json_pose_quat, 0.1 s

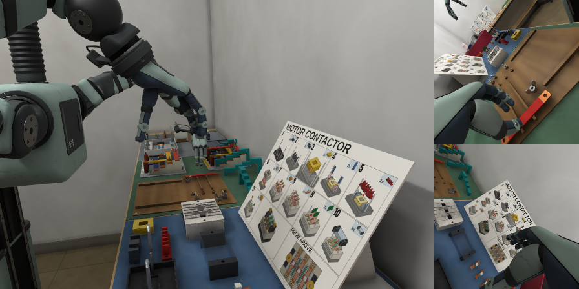R 369 -295 304, -1 0 -100, 95 30 0, 81, tips 13 -10 103, 18 89 104, 3 90 105, -11 90 102. L 470 319 63, 0 -4 -100, -3 100 -4, 22, tips 13 -22 104, 20 -57 105, 5 -57 105, -9 -34 55. Base. Camera 367 -780 394, 16 96 -23, 98 -17 -4
{"right": {"position": [0.369, -0.295, 0.304], "rotation": [0.003, -0.592, -0.806, 0.001], "gripper": 0.081, "thumb": [0.013, -0.010, 0.103], "index": [0.018, 0.089, 0.104], "middle": [0.003, 0.090, 0.105], "ring": [-0.011, 0.090, 0.102]}, "left": {"position": [0.470, 0.319, 0.063], "rotation": [0.002, 0.017, -1.000, 0.021], "gripper": 0.022, "thumb": [0.013, -0.022, 0.104], "index": [0.020, -0.057, 0.105], "middle": [0.005, -0.057, 0.105], "ring": [-0.009, -0.034, 0.055]}, "base": [0.000, 0.000, 0.000]}

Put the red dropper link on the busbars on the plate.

{"right": {"rotation": [0.002, -0.592, -0.806, 0.001]}, "left": {"position": [0.476, 0.313, 0.042], "rotation": [-0.002, 0.017, -1.000, 0.023], "middle": [0.005, -0.056, 0.105]}}
